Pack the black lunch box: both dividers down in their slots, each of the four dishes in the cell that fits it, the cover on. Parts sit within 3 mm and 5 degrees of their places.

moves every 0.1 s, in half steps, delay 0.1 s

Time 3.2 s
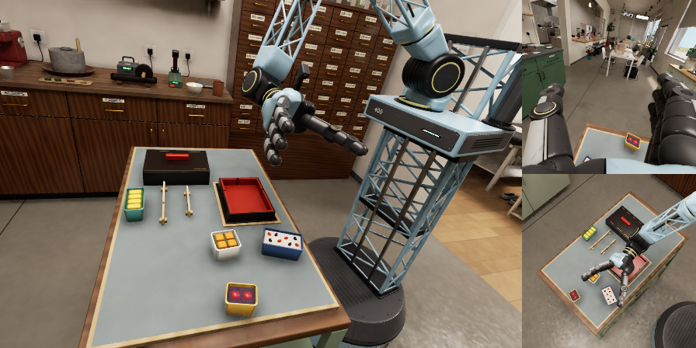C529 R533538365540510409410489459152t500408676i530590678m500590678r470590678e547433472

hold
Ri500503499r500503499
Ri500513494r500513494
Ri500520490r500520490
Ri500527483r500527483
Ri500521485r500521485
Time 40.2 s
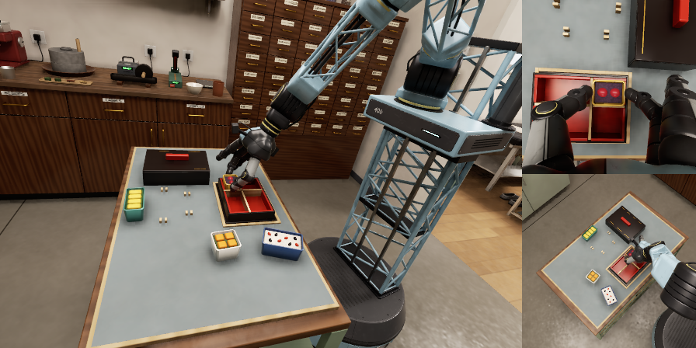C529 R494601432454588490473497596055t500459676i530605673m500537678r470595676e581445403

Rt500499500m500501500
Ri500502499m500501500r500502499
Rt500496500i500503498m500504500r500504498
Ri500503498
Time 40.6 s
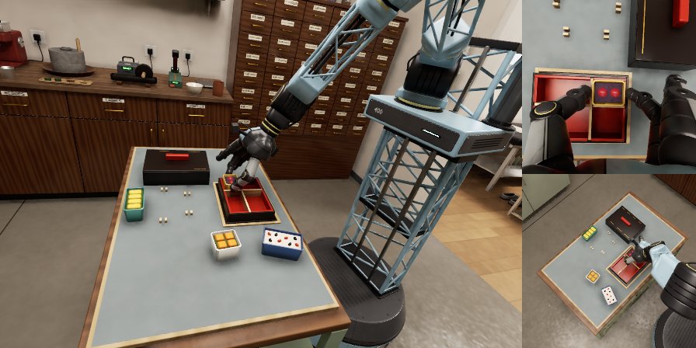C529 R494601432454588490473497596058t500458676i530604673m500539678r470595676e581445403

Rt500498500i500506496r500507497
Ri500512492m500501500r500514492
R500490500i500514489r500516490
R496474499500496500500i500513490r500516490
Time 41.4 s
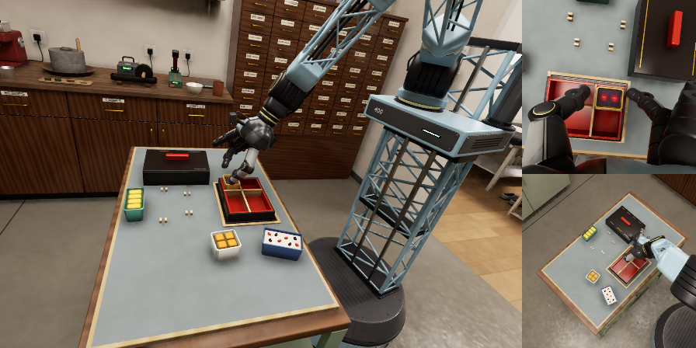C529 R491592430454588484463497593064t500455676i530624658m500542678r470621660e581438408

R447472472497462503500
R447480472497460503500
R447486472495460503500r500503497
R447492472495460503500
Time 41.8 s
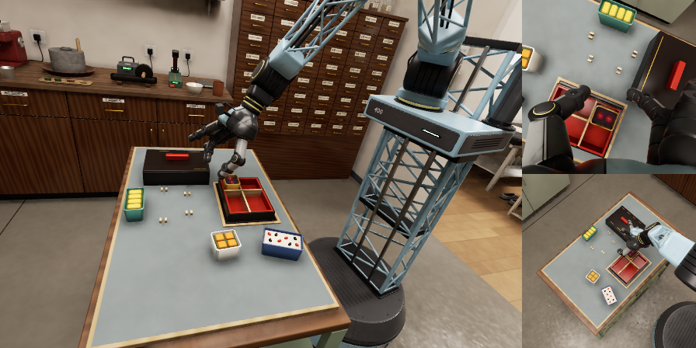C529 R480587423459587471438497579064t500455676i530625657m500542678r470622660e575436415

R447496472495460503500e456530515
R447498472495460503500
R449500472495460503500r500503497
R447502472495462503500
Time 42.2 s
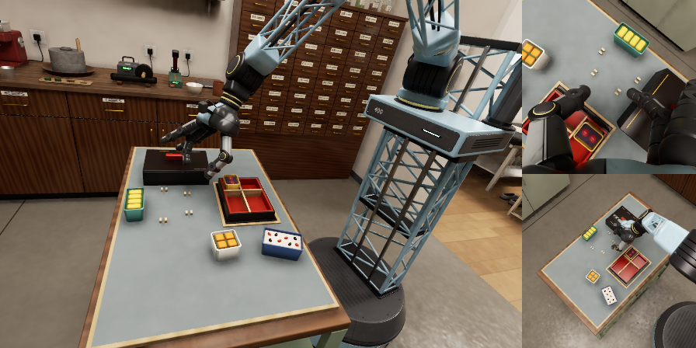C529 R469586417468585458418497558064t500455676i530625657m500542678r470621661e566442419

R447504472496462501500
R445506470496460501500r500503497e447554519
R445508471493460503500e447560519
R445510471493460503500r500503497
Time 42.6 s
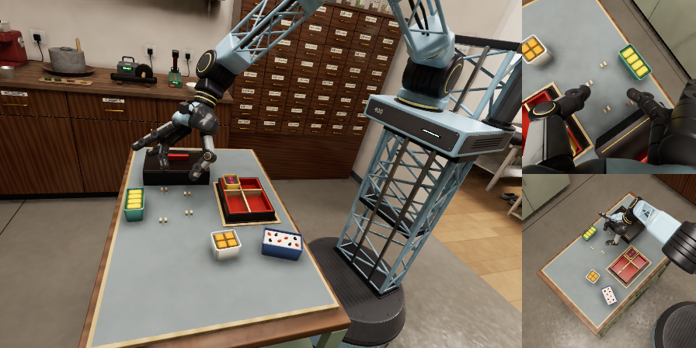C529 R458587410481584449405497532064t500455676i530625657m500542678r470619662e556451423

R445510471494460501500r500503497
R445512470494462501500r500503497
R447516470494462501500r500503497
R449518472494462501500r500505496
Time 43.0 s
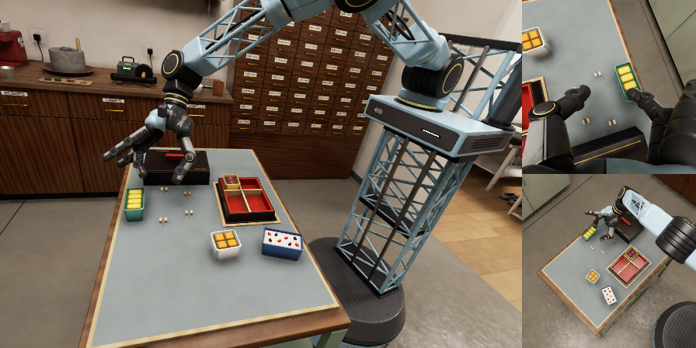C529 R447589404496582442400498503064t500455676i530625657m500542678r470616664e544465429

R451520473496464501500e450596532
R453522473496468501500r500506495e456600533
R462524477496474501500r500505495
R474524486496482499500r500504496
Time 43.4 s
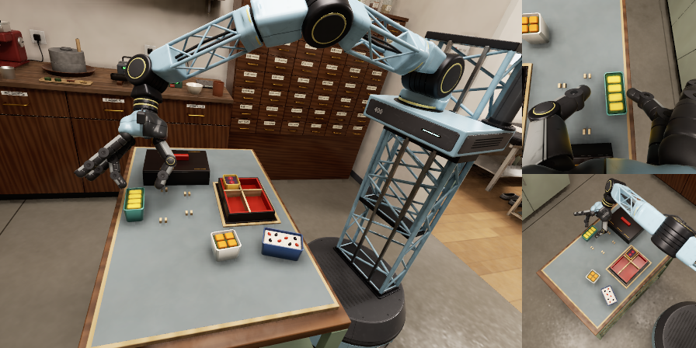C529 R437593398512581442403498477064t500455676i530625657m500542678r470621660e534485436

R485520493496490499500r500504496
R493512494
R497504497498500502500
hold
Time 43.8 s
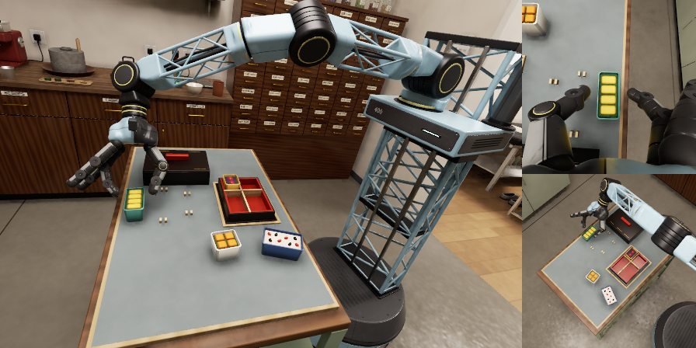C529 R434597396517580442405498470064t500455676i530625657m500542678r470621661e529498441

hold
hold
R500512502
R499524504t500502500m500498500r500504496
R499532504t500505500m500495500
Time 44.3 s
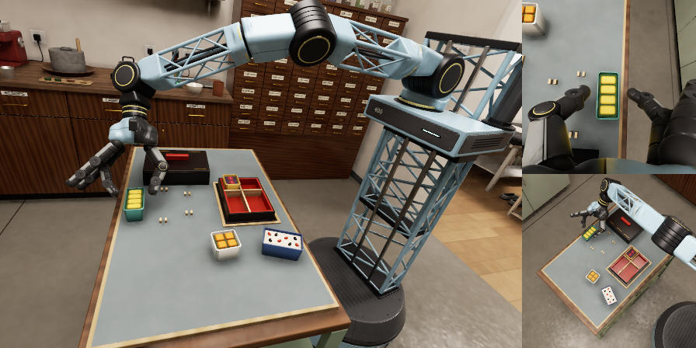C529 R434598397516579441405497470064t500455676i530625657m500542678r470621660e529498441

R500526500500500502500
R500514498t500505500m500495500
Rt500501500m500498500r500504496
Rt500505500i500498501m500493499r500503498
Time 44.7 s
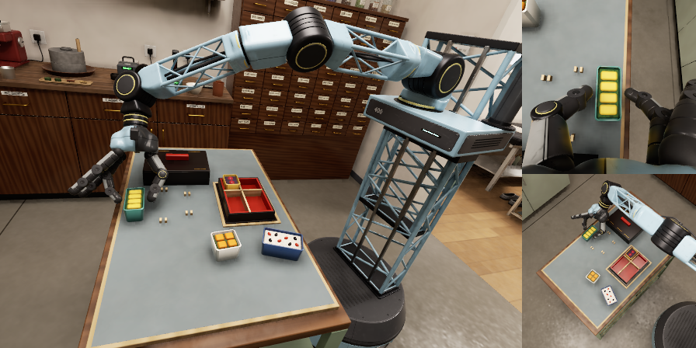C529 R434603397516579441405497470055t500460676i530625657m500538678r470620661e528501442

Rt500502500i500500499m500498500r500505496
Rt500505500i500501499m500495500
Rt500505500m500496500
Rm500496500
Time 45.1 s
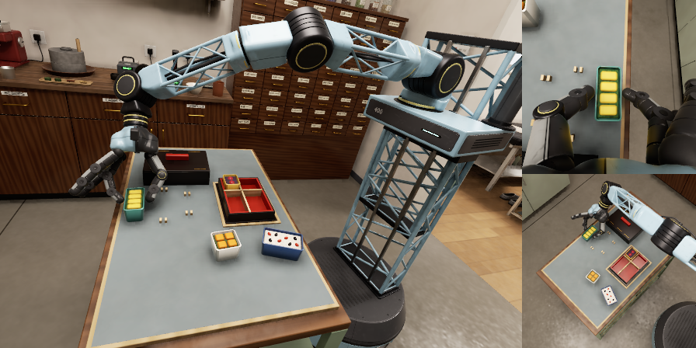C529 R434603397516579441405497470047t500463676i530624657m500533678r470623658e528501442

Rt500501500m500501500
Rt500503499i500498502m500495499r500500499
Rt500506498i500494505m500489497r500497503
Rt500509498i500493506m500484496r500493506
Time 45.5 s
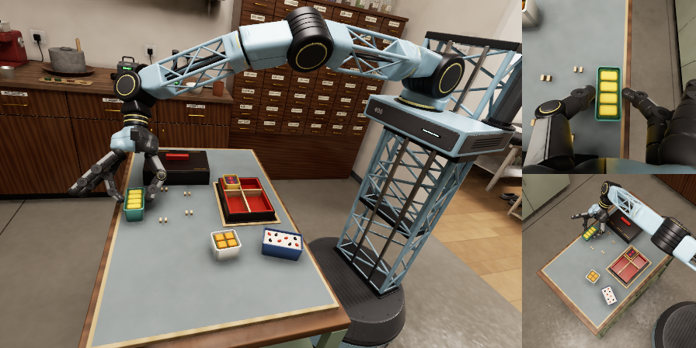C529 R434603397516579441405497470043t500465676i530624658m500531678r470621660e528501442

Ri500492506m500486496r500492506
Rt500510498i500492506m500485496r500491506
Ri500492506m500486496r500493505
Ri500492505r500492505
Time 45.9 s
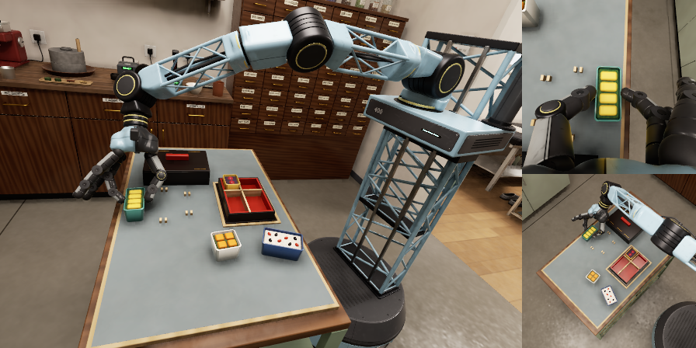C529 R434603397516579441405497470040t500466676i530614665m500530678r470611668e528501442

Ri500492505r500492505
R502498500i500492505
R508490502i500492505r500495503
R518478504i500492504r500496502
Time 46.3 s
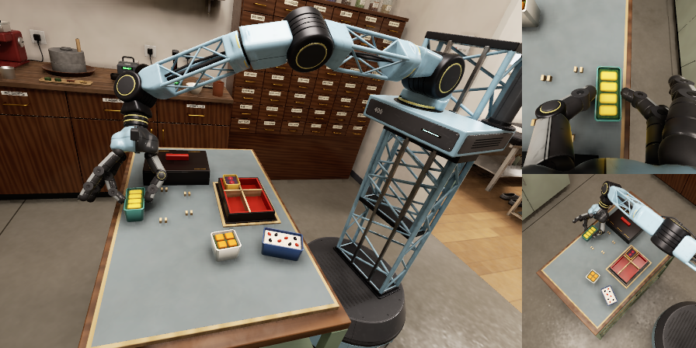C529 R434603397516579441405497470040t500466676i530604672m500530678r470604672e528501442

R539470511500502500500e521434470
R560468515e534414458
R580468520i500496501r500497501e540404458
R589468522e545402463
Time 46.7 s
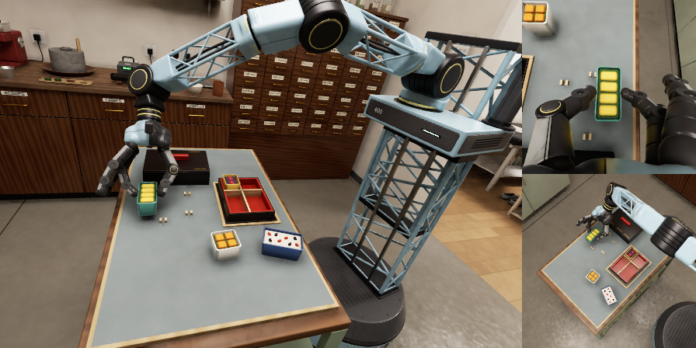C529 R443598399514579441404496472040t500466676i530597675m500530678r470600674e533488436

R597470523500500498500i500498501r500497501e545406471
R601470524r500497501e549410474
R605474525502500498500e550414478
R605476525502502498500e549420482
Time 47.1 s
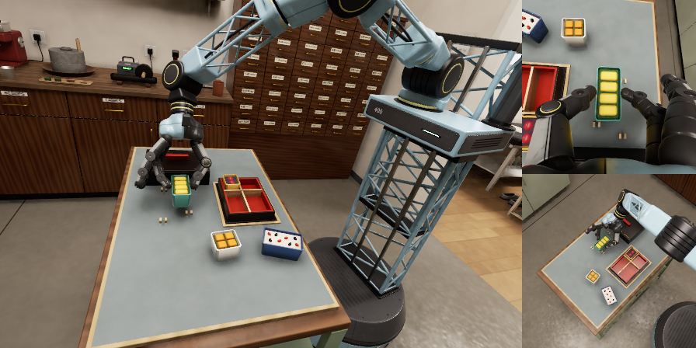C529 R464592404514579440404496473040t500466676i530595676m500530678r470595676e542468430

R607478526e548428486
R605482527e545436491
R597488525503500497500e538446494
R587494521e531458497
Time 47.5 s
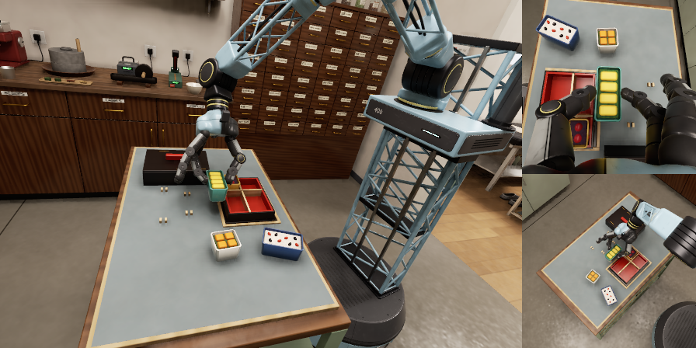C529 R486588409512579440403496474040t500466676i530595676m500530678r470595676e553451427

R564502516e519476498
R539510511e507494497
R517510506
R508506502
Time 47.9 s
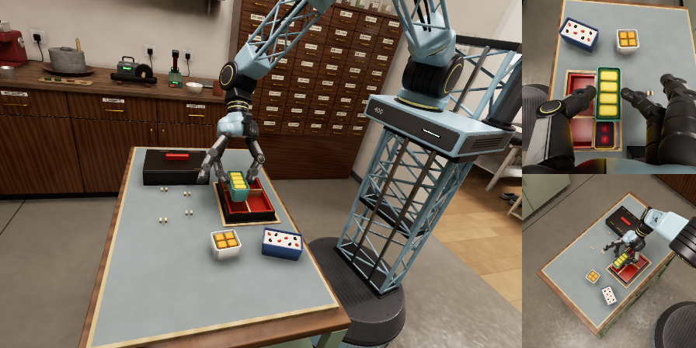C529 R498589412513579441403497474040t500466676i530595676m500530678r470595676e558445426

hold
hold
hold
hold
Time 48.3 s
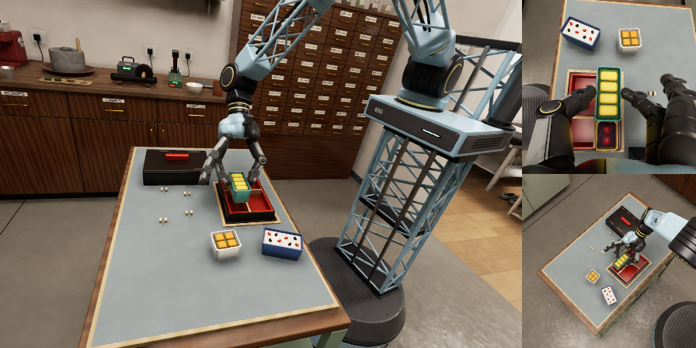C529 R499589412514580441403497474040t500466676i530595676m500530678r470595676e558445426

hold
R502508502498500502500
R501518504
R499528504500500502500
R498532502
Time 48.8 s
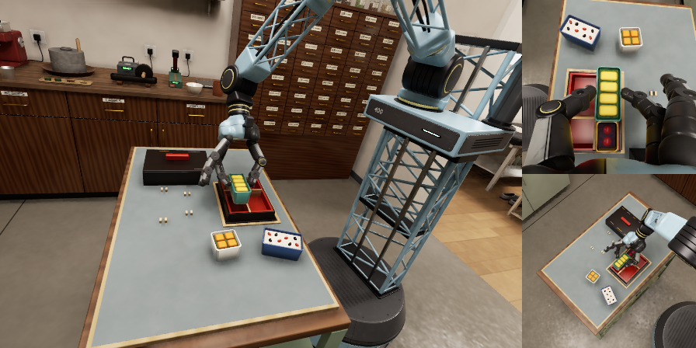C529 R499591413513579440403497474040t500466676i530595676m500530678r470595676e556446426

R500534500
R500534500e487528493
R502530502
R500522500
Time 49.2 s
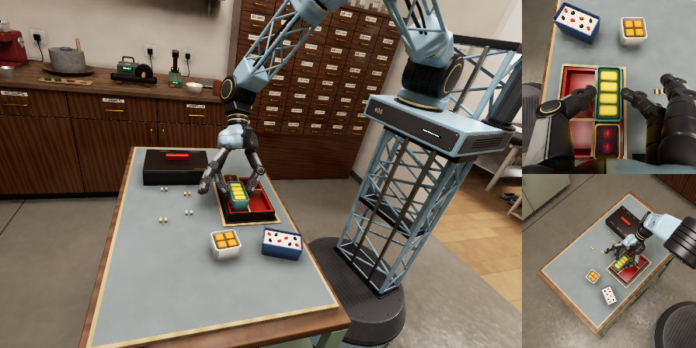C529 R499598413513579440404496474040t500466676i530595676m500530678r470595676e553452426

hold
hold
hold
hold
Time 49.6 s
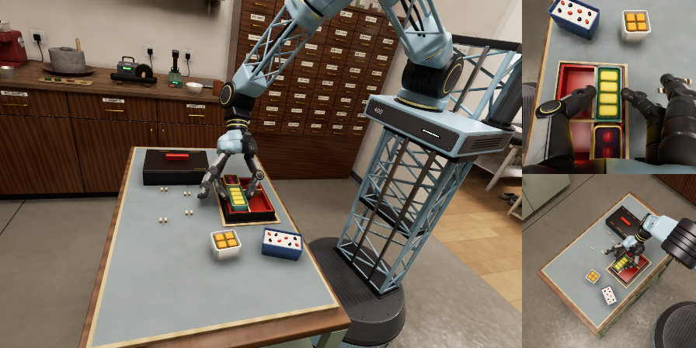C529 R499601413513579440404496474040t500466676i530595676m500530678r470595676e552454425

R502500500t500505499m500493498
Rt500501500m500499500
Rt500499500m500501500
R500500500
Rt500499500m500500499
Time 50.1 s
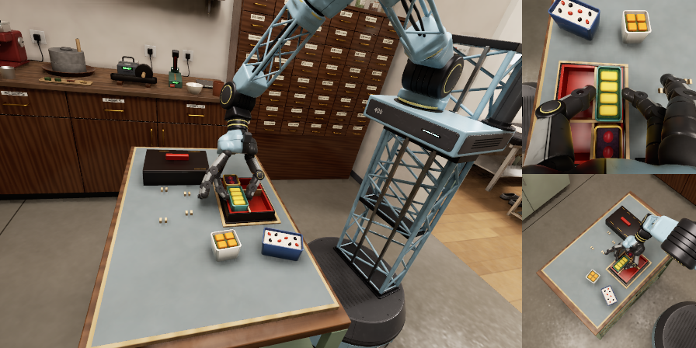C529 R499601413513579441404496474044t500465676i530595676m500532678r470595676e552454425

Rt500498500
Rt500496500m500502500
Rm500503500
Rt500499500m500502500
Ri500512494m500502500r500512494
R500490498i500517491r500520489
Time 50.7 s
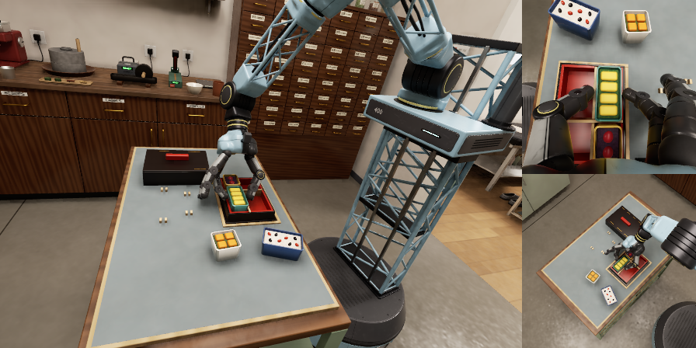C529 R499602413513579441404496474050t500462676i530595676m500535677r470595676e552454425

R499474494i500520488r500520488
R497462477502498500500i500516489m500501501r500516489
R497456450506496501500i500513490r500511491e539472474
R494462423508494502500t500496500m500504500r500507494e546480457
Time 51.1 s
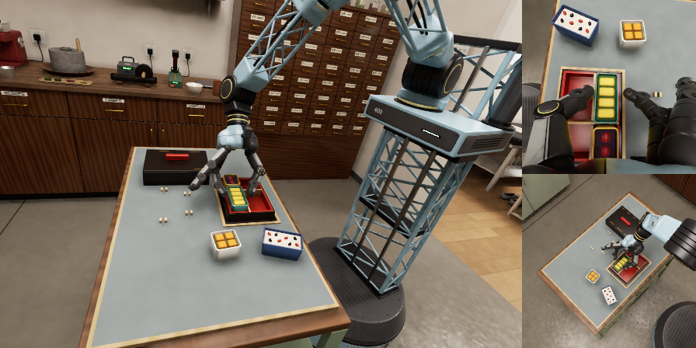C529 R498596409513580441404496473051t500462676i530618663m500536678r470619662e555450425

R495476401510494502500t500492500i500505496m500507500e547494447
R493492392512492503500t500489500m500510500r500502498e544508442
R492502390514492503500t500490500i500501499m500509500e540520441
R492510396512494503500r500501499e534526446
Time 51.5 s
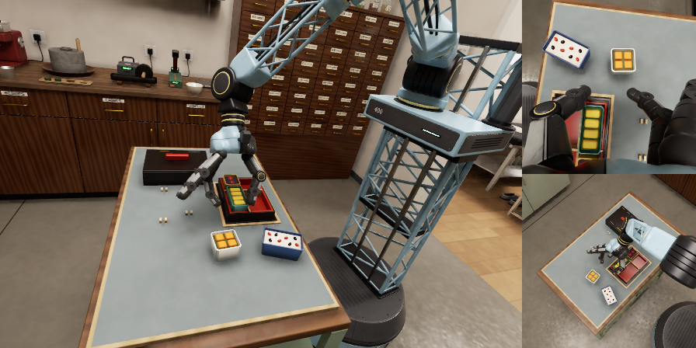C529 R497592389515584448405497468066t500454676i530625657m500544678r470624658e564449415

R494516408509494504500e527532453
R495518431507494504500
R498518454
R499514475502500502500
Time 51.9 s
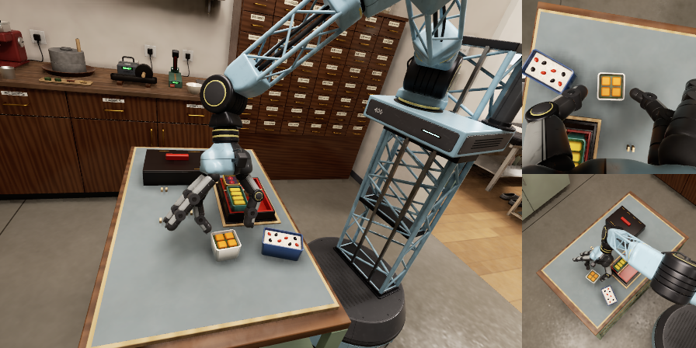C529 R496595371516588455407498464075t500450676i530624657m500548678r470624657e569456405

R500508490
hold
hold
hold
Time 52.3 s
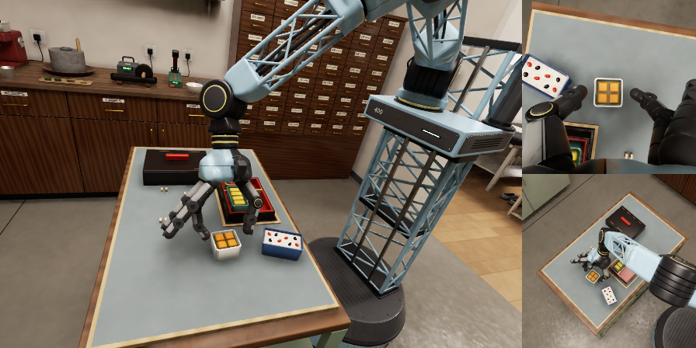C529 R496597369515588456407498464075t500450676i530624657m500548678r470624657e570457403

hold
R500500500
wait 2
R500512500
R498526502t500502500m500498500
R498532502t500505500m500495500
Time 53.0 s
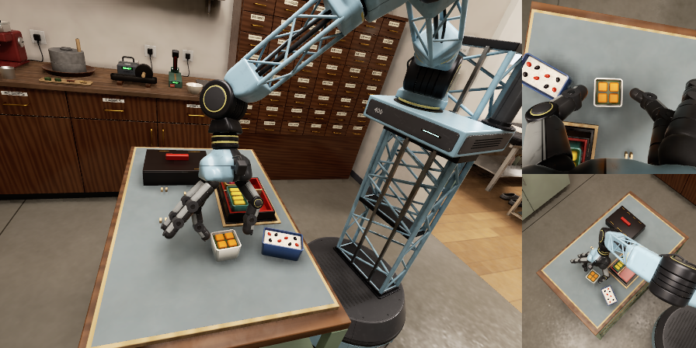C529 R496597369515588456407497464075t500450676i530624657m500548678r470624657e570458403

R500526500
R502514500t500501500m500499500
Rt500504499i500498502m500494499r500498502
R500500500t500501500i500500499m500499500r500501500
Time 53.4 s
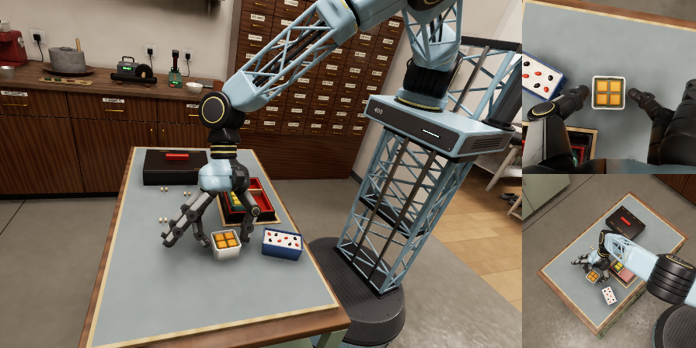C529 R496603369515588456407498464067t500453676i530624657m500544678r470624657e568461403

Rt500502500i500499500m500497500r500501500
Rt500505500i500497502m500493499r500497503
Rt500503500i500502499m500497500r500499500
Rt500505500m500496500r500501499
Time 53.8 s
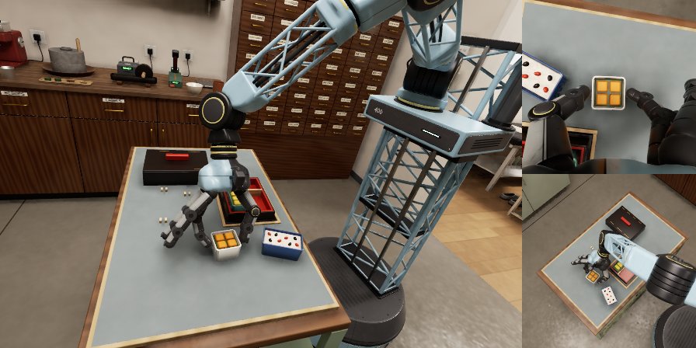C529 R496603369515588456407497464060t500456676i530623658m500540678r470624658e568461403

Rt500505501m500501501
Rt500501500m500498500r500503497
Rt500504499i500497502m500492498r500500499
Rt500507498i500493506m500485497r500496503
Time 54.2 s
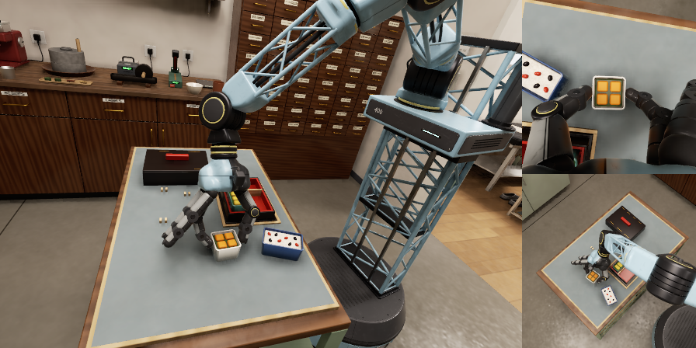C529 R496603369515588456407497464056t500459676i530625657m500539678r470622659e568461403

Rt500509498i500493506m500485497r500493505
Rt500510498i500492506m500485497r500494504
Ri500492506m500485497r500496503
Ri500492506
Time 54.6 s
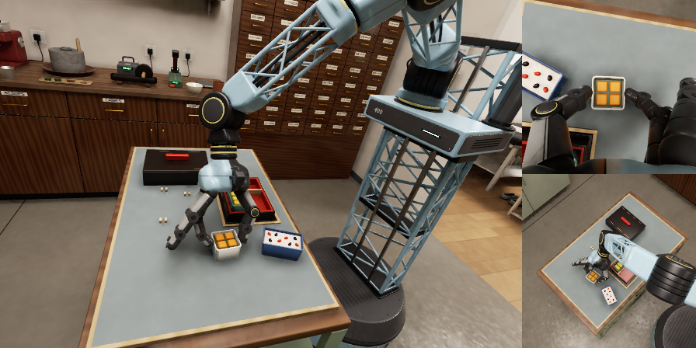C529 R496603369515588456407497464054t500460676i530617663m500536677r470610669e568461403

Ri500492505r500501499
R500496502i500492505
R501482504500502500500i500492505e509488498
R502466509500506500500i500492504r500503498e514474501
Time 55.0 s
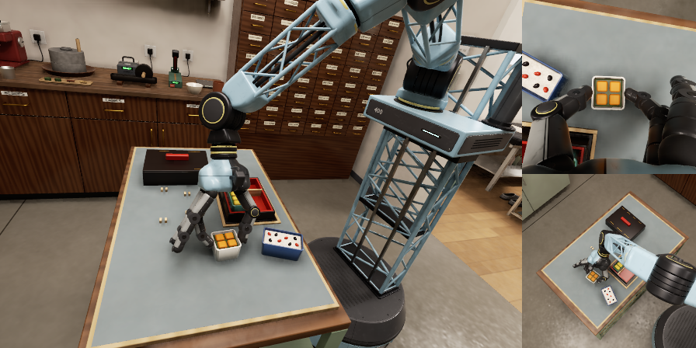C529 R496603369515588456407497464053t500460676i530607670m500536678r470605672e568461403

R506456520500514500500e521458509
R507456534500522500500e524450513
R510458547500530500500i500495502e525444516
R511464552500536500500e527444516
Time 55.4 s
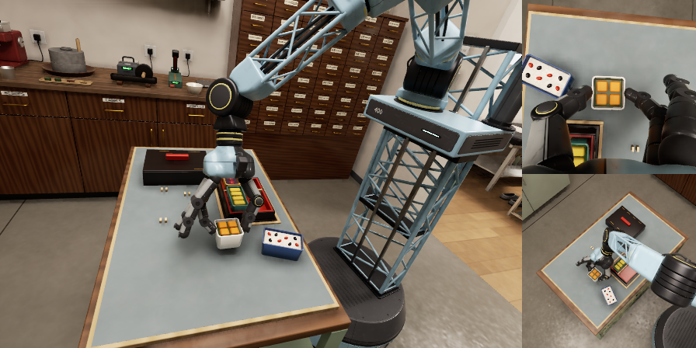C529 R496595373510588454404497473053t500460676i530599674m500536678r470605672e572453404

R513472552500538500500e527450516
R513478554500538500500e525456516
R511480554500538500500
R511482554502538500500
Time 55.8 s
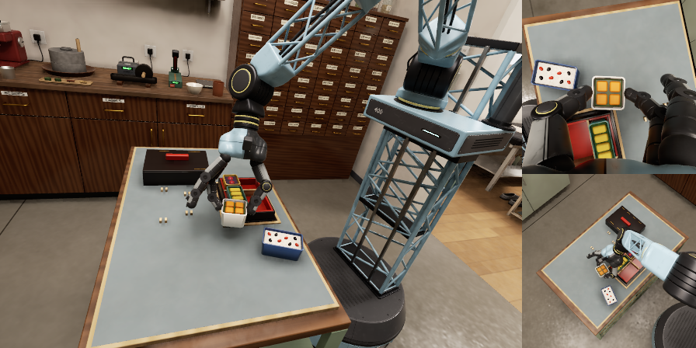C529 R499589384497588453400497500053t500460676i530595676m500536678r470605672e577442408

R513484552502538498500
R513488552500538498500
R511488554500538500500e523474509
R511490554500536500500
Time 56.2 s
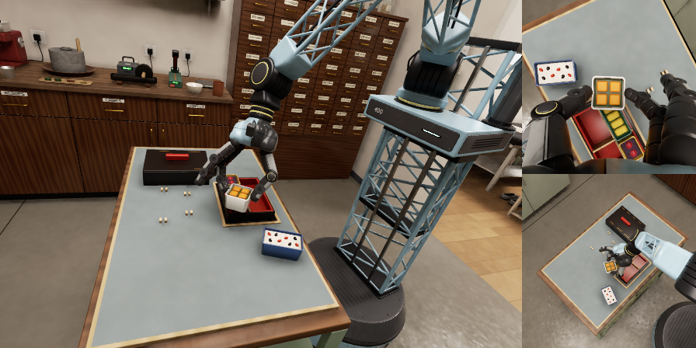C529 R501586396485588455404498528053t500460676i530595676m500536678r470605672e581434411

R513492552502536500500
R513494552502538500500
R511494552500538500500
R511494552500538500500
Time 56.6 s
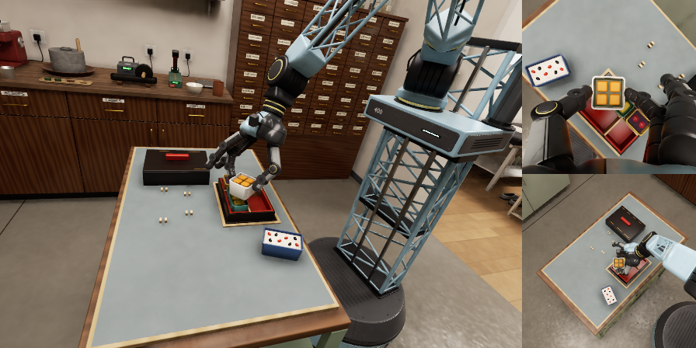C529 R503584407473588461416497554053t500460676i530595676m500536678r470605672e586429413

R511496552502538500500
R513498552502538500500e522492493
R513500552500538500500e519496490
R511502552500538500500
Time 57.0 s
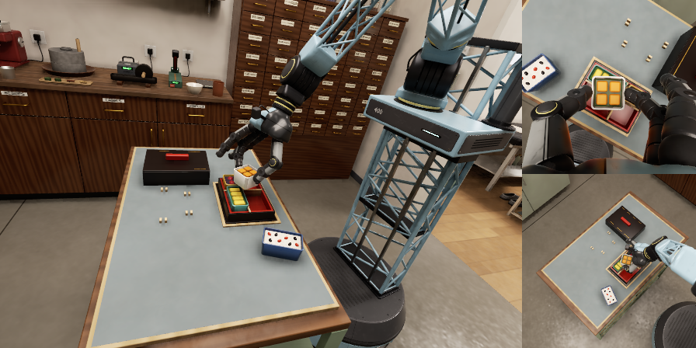C529 R505583418463588471434497575053t500460676i530595676m500536678r470605672e590426414

R509504551502538498500
R512508550502538498500
R510512545500534500500
R510516539500530500500
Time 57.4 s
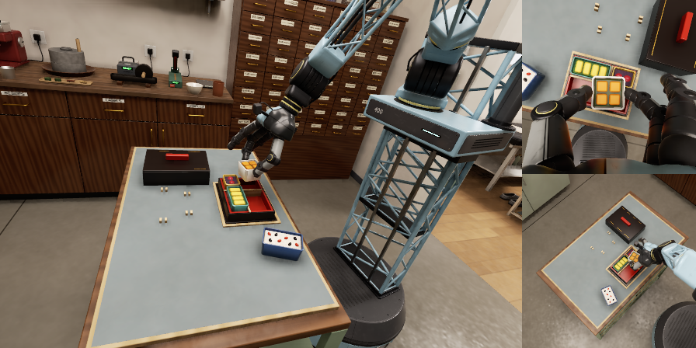C529 R507584429457589482457498590053t500460676i530595676m500536678r470605672e592426412

R504516528502520500500
R502516517502512500500
R502512509
R501506504500504500500
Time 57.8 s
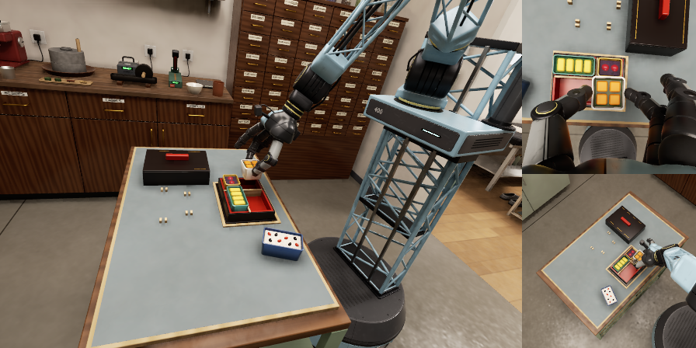C529 R509588436455589489472498596053t500460676i530595676m500536678r470605672e592430409

hold
R500500500
hold
hold
